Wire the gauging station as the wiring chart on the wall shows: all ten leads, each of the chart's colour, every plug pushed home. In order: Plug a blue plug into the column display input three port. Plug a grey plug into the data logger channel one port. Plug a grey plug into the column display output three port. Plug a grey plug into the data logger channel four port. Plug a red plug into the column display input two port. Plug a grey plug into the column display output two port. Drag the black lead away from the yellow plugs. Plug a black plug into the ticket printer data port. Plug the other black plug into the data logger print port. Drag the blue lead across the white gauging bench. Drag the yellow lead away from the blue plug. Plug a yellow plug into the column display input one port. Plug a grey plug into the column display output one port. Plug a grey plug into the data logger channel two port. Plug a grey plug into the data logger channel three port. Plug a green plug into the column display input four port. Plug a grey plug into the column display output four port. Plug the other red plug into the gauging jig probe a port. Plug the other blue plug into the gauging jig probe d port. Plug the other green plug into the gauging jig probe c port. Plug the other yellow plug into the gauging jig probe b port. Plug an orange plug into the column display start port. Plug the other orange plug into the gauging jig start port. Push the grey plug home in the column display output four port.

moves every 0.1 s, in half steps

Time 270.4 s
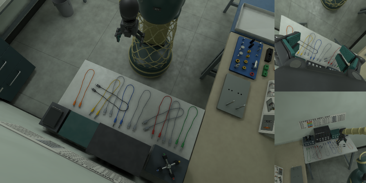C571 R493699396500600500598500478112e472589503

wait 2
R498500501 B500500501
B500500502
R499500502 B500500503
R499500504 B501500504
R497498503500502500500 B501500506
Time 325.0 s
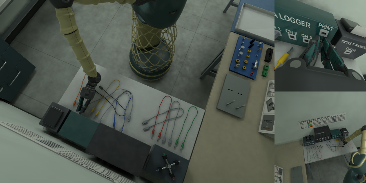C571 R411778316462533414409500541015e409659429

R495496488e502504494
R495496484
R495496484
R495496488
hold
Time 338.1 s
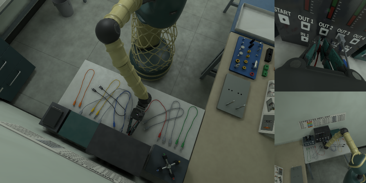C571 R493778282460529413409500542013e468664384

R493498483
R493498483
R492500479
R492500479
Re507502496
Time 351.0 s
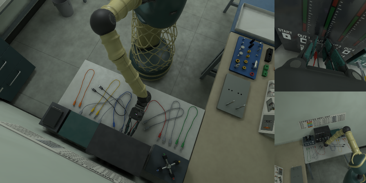C571 R492765281462531413409500540026e463656389

R513482531e503478511
R517478541
R517480534
R507490517
hold
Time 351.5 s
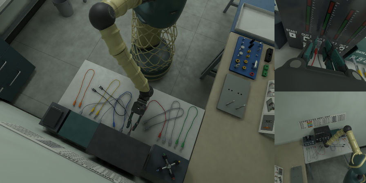C571 R495761288462531413409500540026e463651392

hold
hold
R507486533
R512478562
R510476570502496501500
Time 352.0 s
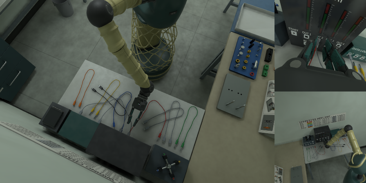C571 R497759296462532413408500540026e461648395

R503484559503490503500e474470530
R493494538505480504500
R486500519510470503500
R480504511511466504500
R479504508511464505500e434494545
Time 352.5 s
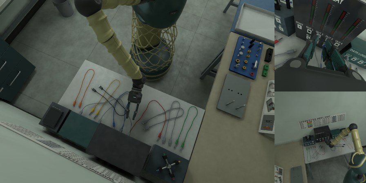C571 R493758303482537409402495518026e448643404

R481506509509462505500
R481504509509464505500
R479506508511464504500e435504547
R479506508511464504500
R481504509511464505500
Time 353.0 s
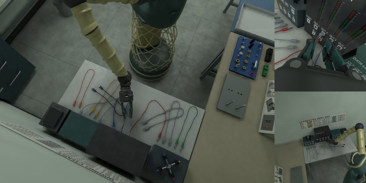C571 R488760305510545411402491484026e431644416

R479504508511464505500
R479504508510464503500
R479504508510464503500
R478506510511464505500
R479504508511464505500
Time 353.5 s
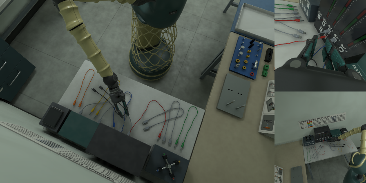C571 R482761308536554424413489451026e413652429

R481504509511464505500
R481504509510464503500
R481504509510464503500
R479504508511466505500e460564521
R481502507511466505500
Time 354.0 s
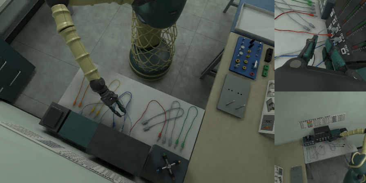C571 R476763310555563445434492425026e399668437

R483502507509468505500
R485502508508470502500
R484502510510470503500
R485500508507472504500
R488500507507474504500
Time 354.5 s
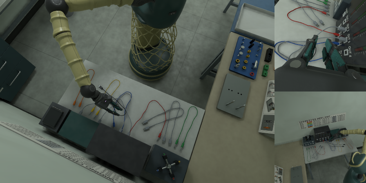C571 R471764312565568466457496410026e395679437

R491502508507476504500
R494506506505478504500
R501510504506484502500
R503518503504488501500
R508522500
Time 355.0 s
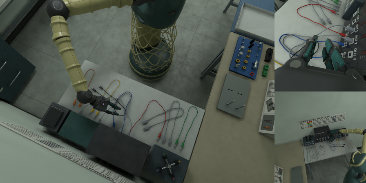C571 R469767312568570481473500404026e398681432

R511526499
R511526499
R511528499
R511524499
R509522499
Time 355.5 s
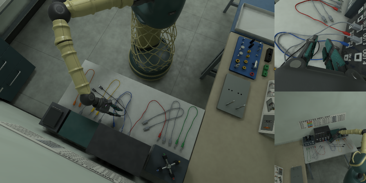C571 R472774312568570481473500404026e400682428

hold
hold
R499500502
hold
hold
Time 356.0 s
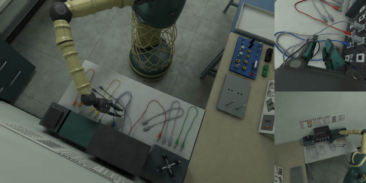C571 R472775312568570480473500404026e400683427

hold
R498502499
hold
hold
hold
